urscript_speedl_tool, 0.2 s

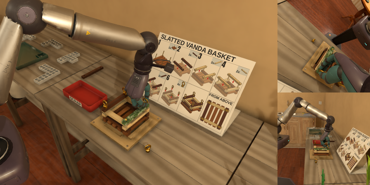R 20 559 672, 25 89 37, -59 45 -67, 6, tips 15 37 124, 24 56 126, 6 60 126, -10 40 63, -21 39 57. Base. Camera 672, 0 61 79, 100 1 0

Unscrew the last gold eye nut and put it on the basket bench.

speedl(in_tool([0.003, -0.001, 0.001, -0.04, -0.46, -0.91]), a=5)
rq_move(255)
set_thumb([0.000, 0.013, -0.003])
set_index([-0.001, -0.007, -0.002])
set_middle([-0.004, -0.007, -0.006])
set_ring([0.000, 0.000, -0.010])
set_little([0.000, 0.005, -0.006])
set_base([0.000, 0.000, 0.00])
